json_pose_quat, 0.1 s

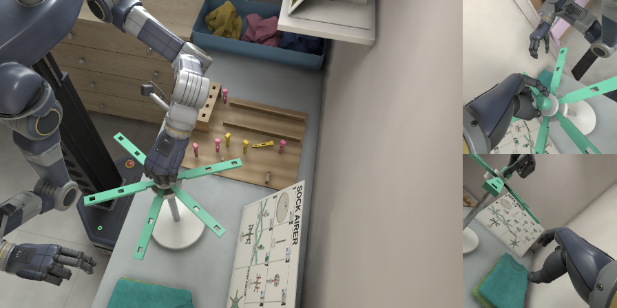R 255 -476 1048, 59 -2 -81, 80 21 57, 70, tips 15 4 125, 24 89 126, 6 89 125, -10 40 66, -21 39 60. L 388 -228 1132, 0 -1 -100, 31 95 -1, 7, tips -4 -30 124, 33 -61 126, 7 -45 70, -10 -41 63, -22 -40 56. Base. Camera 623 -575 1893, -10 50 -86, 97 25 3
{"right": {"position": [0.255, -0.476, 1.048], "rotation": [0.246, 0.601, 0.738, 0.185], "gripper": 0.070, "thumb": [0.015, 0.004, 0.125], "index": [0.024, 0.089, 0.126], "middle": [0.006, 0.089, 0.125], "ring": [-0.010, 0.040, 0.066], "little": [-0.021, 0.039, 0.060]}, "left": {"position": [0.388, -0.228, 1.132], "rotation": [0.001, 0.155, 0.988, -0.003], "gripper": 0.007, "thumb": [-0.004, -0.030, 0.124], "index": [0.033, -0.061, 0.126], "middle": [0.007, -0.045, 0.070], "ring": [-0.010, -0.041, 0.063], "little": [-0.022, -0.040, 0.056]}, "base": [0.000, 0.000, 0.000]}

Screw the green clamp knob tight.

{"right": {"gripper": 0.071, "ring": [-0.010, 0.041, 0.066]}, "left": {"gripper": 0.018, "thumb": [0.004, -0.021, 0.124], "index": [0.024, -0.069, 0.126], "middle": [0.007, -0.045, 0.069], "little": [-0.021, -0.040, 0.056]}}
